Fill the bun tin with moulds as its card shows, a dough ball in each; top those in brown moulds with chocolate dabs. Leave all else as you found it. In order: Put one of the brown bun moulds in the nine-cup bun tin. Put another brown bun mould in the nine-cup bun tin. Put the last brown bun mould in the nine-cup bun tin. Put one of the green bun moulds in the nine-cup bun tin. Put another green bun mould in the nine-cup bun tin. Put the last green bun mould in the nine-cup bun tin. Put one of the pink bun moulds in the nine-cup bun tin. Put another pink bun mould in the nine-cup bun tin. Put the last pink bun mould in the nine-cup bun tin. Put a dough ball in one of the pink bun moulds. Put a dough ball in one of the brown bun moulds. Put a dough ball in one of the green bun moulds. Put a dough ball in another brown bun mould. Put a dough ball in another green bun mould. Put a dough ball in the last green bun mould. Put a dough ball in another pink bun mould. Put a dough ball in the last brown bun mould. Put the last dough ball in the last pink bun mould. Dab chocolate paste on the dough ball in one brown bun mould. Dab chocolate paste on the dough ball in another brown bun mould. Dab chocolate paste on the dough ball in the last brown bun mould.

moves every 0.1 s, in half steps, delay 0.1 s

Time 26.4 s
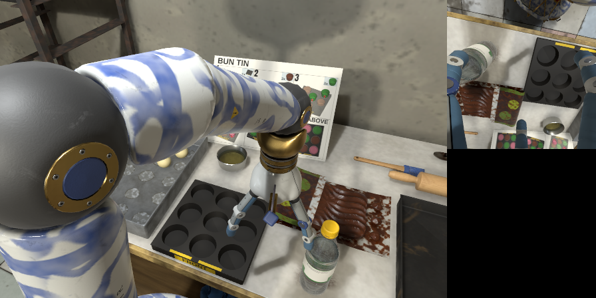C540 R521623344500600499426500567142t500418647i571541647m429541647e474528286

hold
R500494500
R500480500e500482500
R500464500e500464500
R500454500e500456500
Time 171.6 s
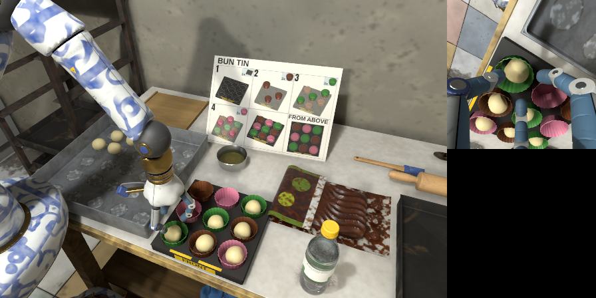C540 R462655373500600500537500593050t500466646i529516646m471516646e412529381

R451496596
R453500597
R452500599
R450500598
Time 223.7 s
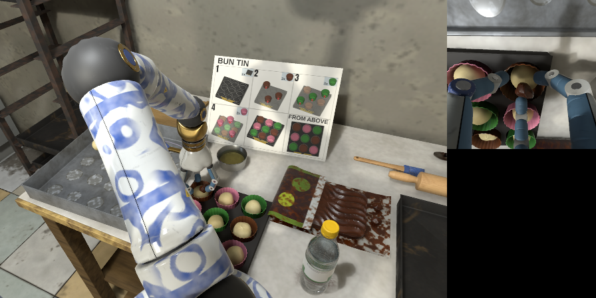C540 R479662404500600500578500563039t500472647i523513647m476514647e460546345

R500500500
hold
Rt500497500i502501500m498501500
R503498508501500503500t500495500i504503500m496503500
R505498516502500505500m495503500
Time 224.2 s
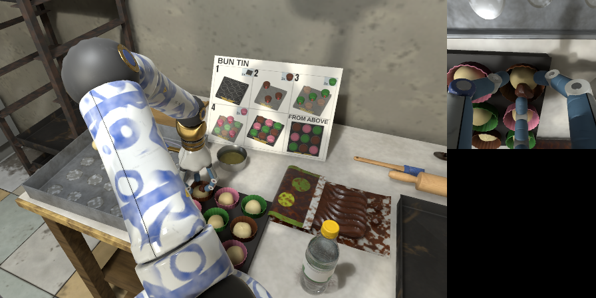C540 R479661405500600500578500563040t500472647i524514647m475514647e460546345

R503498520503500508500m496502500
R499498520503500508500t500499500m499500500
R496496521503500508500i501500500
R494498521504500509500
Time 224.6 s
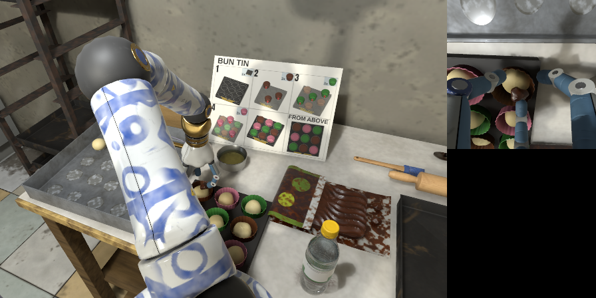C540 R479661409494600502578503563048t500468647i527516647m471516647e463546348

R491498518504500509500
R488498514504500506500m501499500
R493498514504500506500m501499500
R502498514503500508500m501499500
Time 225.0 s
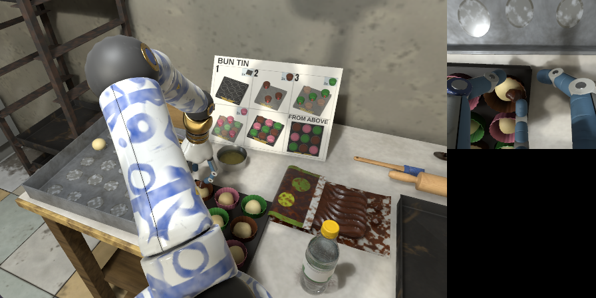C540 R477661413489599504577506563048t500468647i528516647m472516647e465547349

R505498516503500508500m501499500
R504500515504500509500
R504504511504500509500
R504508509503500508500
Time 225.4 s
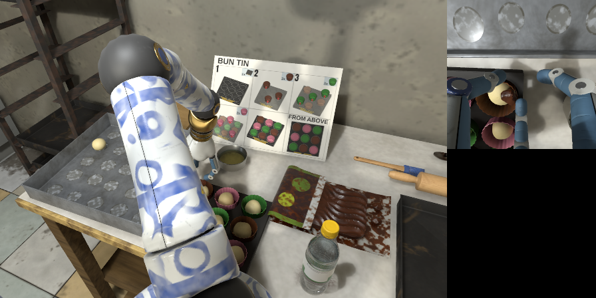C540 R477661416483598507577509563047t500468647i528516647m473515647e469547351

R505510507503500508500m500501500
R504508504504500506500
R504504504
R504500506m499500500
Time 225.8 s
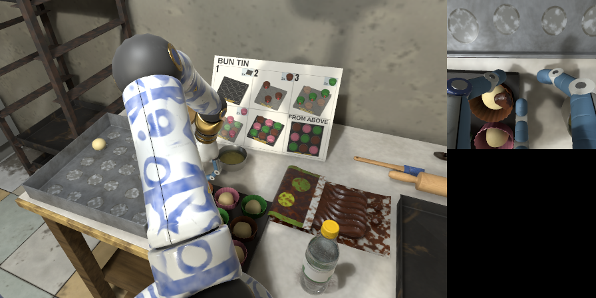C540 R478662418478597509576512563048t500468647i528516647m473516647e473548353

R503494508499500502500
R504484506
R502476501
R500470500e491486487
